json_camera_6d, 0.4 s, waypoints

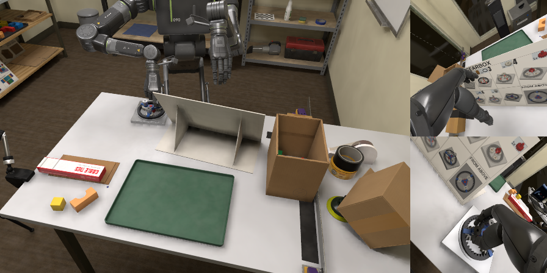R -224 -164 1370, -3 73 68, 7 68 -73, 22, tips 16 28 124, 24 65 125, 6 64 125, -10 43 56, -22 42 51. L 38 -241 1106, -2 74 68, -11 -67 73, 96, tips 15 12 123, 21 -106 124, 4 -106 125, -13 -107 122, -28 -104 102. Base. Camera 871, 2 -74 -67
{"right": {"position": [-0.224, -0.164, 1.370], "rotation": [0.997, -0.027, 0.071, 0.070, 0.679, -0.731], "gripper": 0.022, "thumb": [0.016, 0.028, 0.124], "index": [0.024, 0.065, 0.125], "middle": [0.006, 0.064, 0.125], "ring": [-0.010, 0.043, 0.056], "little": [-0.022, 0.042, 0.051]}, "left": {"position": [0.038, -0.241, 1.106], "rotation": [-0.993, 0.061, -0.099, -0.113, -0.674, 0.730], "gripper": 0.096, "thumb": [0.015, 0.012, 0.123], "index": [0.021, -0.106, 0.124], "middle": [0.004, -0.106, 0.125], "ring": [-0.013, -0.107, 0.122], "little": [-0.028, -0.104, 0.102]}, "base": [0.000, 0.000, 0.000]}

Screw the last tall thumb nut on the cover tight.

{"right": {"position": [-0.225, -0.164, 1.371], "rotation": [0.627, -0.517, 0.583, 0.779, 0.441, -0.446], "gripper": 0.027, "thumb": [0.015, 0.026, 0.124], "index": [0.023, 0.067, 0.125], "middle": [0.006, 0.068, 0.125], "ring": [-0.010, 0.040, 0.059], "little": [-0.022, 0.042, 0.054]}, "left": {"position": [0.037, -0.242, 1.106], "rotation": [-0.993, 0.061, -0.098, -0.114, -0.672, 0.731], "gripper": 0.096, "thumb": [0.015, 0.012, 0.123], "index": [0.021, -0.106, 0.124], "middle": [0.004, -0.106, 0.125], "ring": [-0.013, -0.107, 0.122], "little": [-0.028, -0.104, 0.102]}, "base": [0.000, 0.000, 0.000]}
